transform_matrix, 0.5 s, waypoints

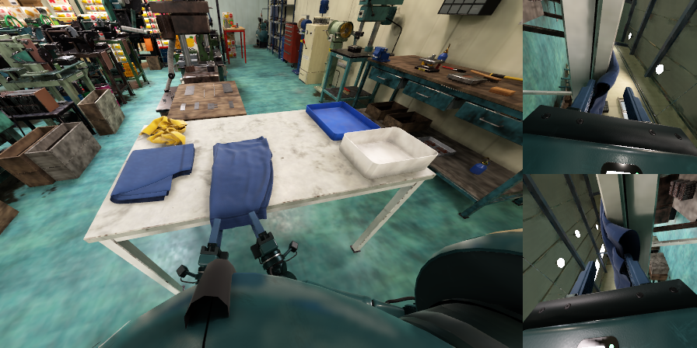R 422 -54 0, 94 26 22, 22 0 -97, 52. L 421 57 -1, 94 -26 21, -22 0 98, 52. Base. Head -12 44. Camera 110 -17 509, 70 -15 -69, -21 -98 0
right matrix: 0.254 0.223 0.941 0.422 -0.966 0.003 0.259 -0.054 0.055 -0.975 0.216 0.000; gripper: 0.052
left matrix: 0.253 -0.221 0.942 0.421 0.966 -0.002 -0.260 0.057 0.060 0.975 0.213 -0.001; gripper: 0.052
base: 0.000 0.000 0.000
head: -0.211 0.767

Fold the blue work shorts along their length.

right matrix: 0.255 0.193 0.947 0.428 -0.966 0.002 0.259 -0.055 0.048 -0.981 0.187 0.007; gripper: 0.040
left matrix: 0.254 -0.199 0.946 0.427 0.966 -0.002 -0.260 0.057 0.054 0.980 0.192 0.006; gripper: 0.040
